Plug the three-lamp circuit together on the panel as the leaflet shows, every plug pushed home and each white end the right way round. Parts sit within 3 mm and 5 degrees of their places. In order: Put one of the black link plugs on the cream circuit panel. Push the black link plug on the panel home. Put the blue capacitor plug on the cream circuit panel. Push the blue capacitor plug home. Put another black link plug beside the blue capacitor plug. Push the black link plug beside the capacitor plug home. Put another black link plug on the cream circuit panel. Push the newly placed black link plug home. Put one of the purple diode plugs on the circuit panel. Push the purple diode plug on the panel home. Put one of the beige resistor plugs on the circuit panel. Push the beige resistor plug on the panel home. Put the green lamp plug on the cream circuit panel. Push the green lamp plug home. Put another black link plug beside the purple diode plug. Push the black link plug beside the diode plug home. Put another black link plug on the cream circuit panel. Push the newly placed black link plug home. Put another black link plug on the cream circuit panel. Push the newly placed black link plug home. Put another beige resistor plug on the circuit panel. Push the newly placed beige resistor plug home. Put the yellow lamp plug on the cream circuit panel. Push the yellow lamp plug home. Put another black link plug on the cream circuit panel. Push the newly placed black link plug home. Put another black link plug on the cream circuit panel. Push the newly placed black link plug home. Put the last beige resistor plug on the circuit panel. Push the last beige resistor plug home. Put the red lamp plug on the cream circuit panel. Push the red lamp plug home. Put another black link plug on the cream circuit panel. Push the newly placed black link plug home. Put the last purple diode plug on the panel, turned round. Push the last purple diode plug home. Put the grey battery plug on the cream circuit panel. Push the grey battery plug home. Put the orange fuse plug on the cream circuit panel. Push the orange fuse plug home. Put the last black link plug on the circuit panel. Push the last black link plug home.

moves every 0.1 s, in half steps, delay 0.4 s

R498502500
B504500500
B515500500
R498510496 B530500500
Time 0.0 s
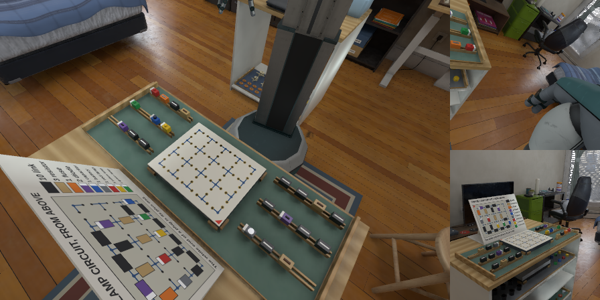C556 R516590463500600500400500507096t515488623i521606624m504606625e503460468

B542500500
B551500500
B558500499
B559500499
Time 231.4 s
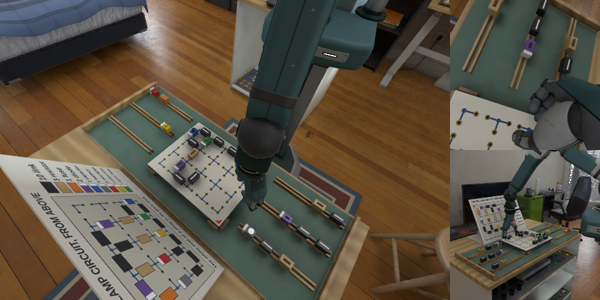C556 R522626311475580555533560427018t515545622i523577599m505578604e540498354

R559508491500534500500
R561510490500534500500
R559510491500532500500
R557508489500532500500
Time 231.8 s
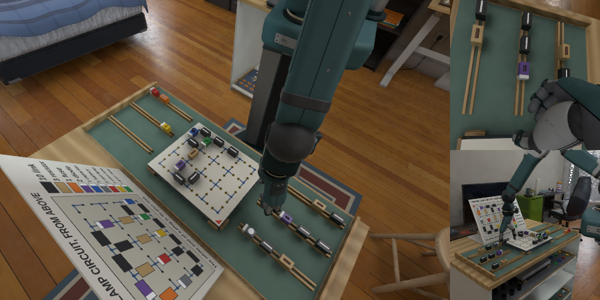C556 R536626309490580559513560421018t515545622i523577599m505578604e547497353

R559506489500534500500
R561506490500534500500
R558506493500532500500
R554508495500530500500
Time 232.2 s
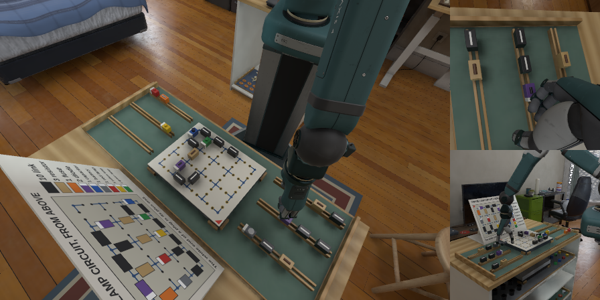C556 R550626307505580560493560421018t515545622i523577599m505578604e553497351

R550508496500526500500
R546508496500524500500
R538508497500520500500
R532508496500518500500
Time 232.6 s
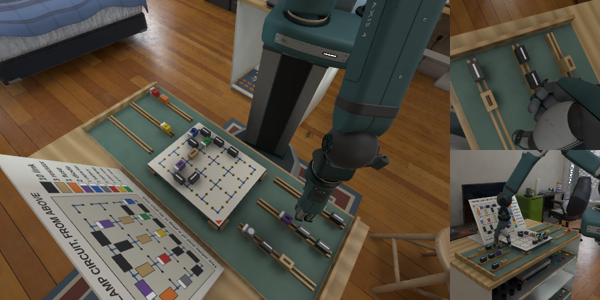C556 R563626305520580557474560425018t515545622i523577599m505578604e560496351

R524510497500514500500
R518514498500510500500
R512522499500506500500
R506530499500504500500
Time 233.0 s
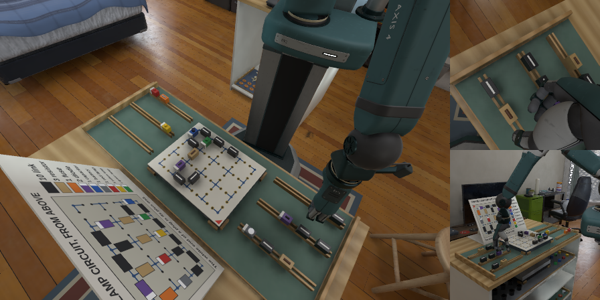C556 R572626304529580553462561430018t515545622i523577599m505578604e564496351

R502534500
R502536500
R500532500
R498526500
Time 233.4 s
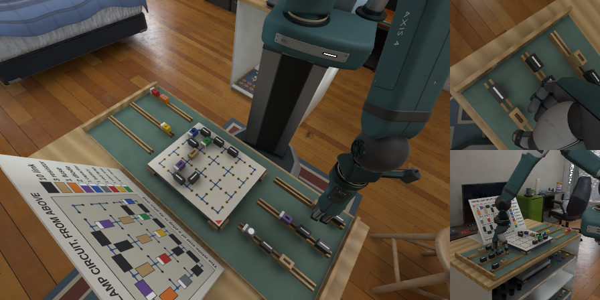C556 R575629304532579552458561433018t515545622i523577599m505578604e566498350

R498520502
R500514500
R500510500
hold
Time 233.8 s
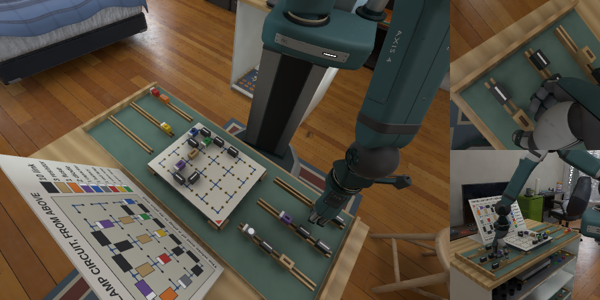C556 R575634304532579552458561433018t515545622i523577599m505578604e566502347

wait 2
R498510502
R498516502
R498520502
R500524500
